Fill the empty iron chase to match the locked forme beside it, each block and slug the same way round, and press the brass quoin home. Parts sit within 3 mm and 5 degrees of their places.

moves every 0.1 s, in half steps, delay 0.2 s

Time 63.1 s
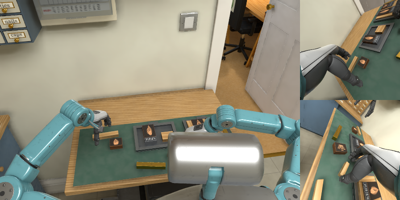C539 R546699414501600500406501535066t515506625i522587626m504587625e640661395 L454674414500600500472500404089t515505625i521401626m504401625e408649334

R502512500
R502514500
R500512500
R500510500
R500508500
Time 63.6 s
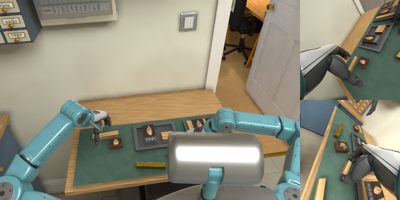C539 R546703414501600500406501535066t515506625i522587626m504587625e640662395 L454674414500600500472500404089t515505625i521401626m504401625e408649334

R502506500
hold
R500502500
hold
hold
Rt500504500i500496500m500496500
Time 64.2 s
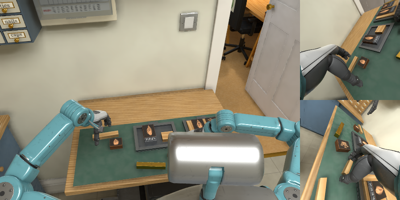C539 R546704414501600500406501535066t515506625i522587626m504587625e640663395 L454674414500600500472500404089t515505625i521401626m504401625e408649334

Rm500495500
Rt500504500i500495500m500495500
Rt500504500i500495500m500495500
Rt500504500i500495500m500495500
Rt500504500i500495500m500495500
Rt500499500i500495500m499500500
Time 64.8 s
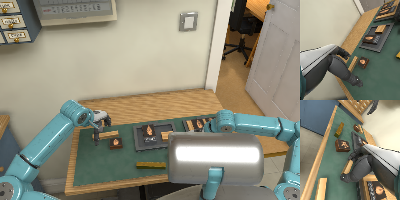C539 R546704414501600500406501535056t515511625i521582626m504581625e640663395 L454674414500600500472500404089t515505625i521401626m504401625e408649334

Rt500503500i500498500m500499500
Rt501516498i499492499m500495499
Rt502526495i499486497m501491498
Rt502529494i499483496m500488497
Rt501529493i500486497m501481496
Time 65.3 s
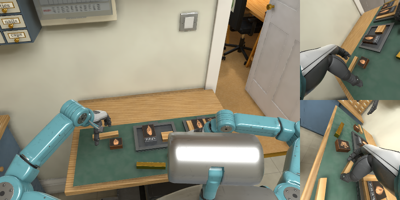C539 R546704414501600500406501535049t515514625i521576625m504580626e640663395 L454674414500600500472500404089t515505625i521401626m504401625e408649334

Ri500493498m501477494
Rt500527493i500497500m502474494
Rm502474493
hold
hold
